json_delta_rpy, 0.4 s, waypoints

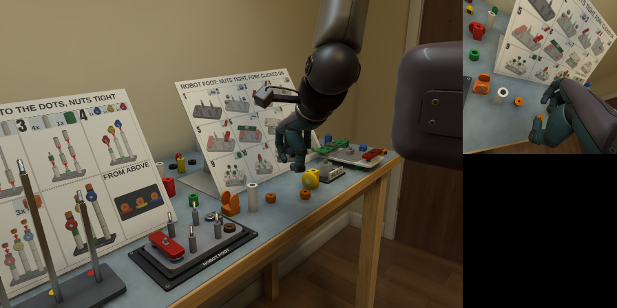R 425 -90 91, 3 -2 -100, 88 -48 4, 17, tips 17 24 106, 17 68 107, 6 44 74, -10 40 66, -21 39 60. Base. Camera 52 398 329, 71 -63 -31, -68 -74 -6

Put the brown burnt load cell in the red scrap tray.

{"arm": {"position": {"x": 8.7, "y": 164.8, "z": -27.9}, "rotation": {"roll": -0.2, "pitch": -0.2, "yaw": -15.7}, "thumb": {"thumb_x": 0.1, "thumb_y": 0.0, "thumb_z": 0.0}, "index": {"index_x": 0.1, "index_y": 0.9, "index_z": 0.2}, "middle": {"middle_x": 0.0, "middle_y": 0.5, "middle_z": 0.3}, "ring": {"ring_x": 0.0, "ring_y": 0.0, "ring_z": -0.6}, "little": {"little_x": 0.3, "little_y": 0.0, "little_z": 0.5}}, "base": {"forward": 0.1, "left": 0.0, "turn_left": 0.0}}
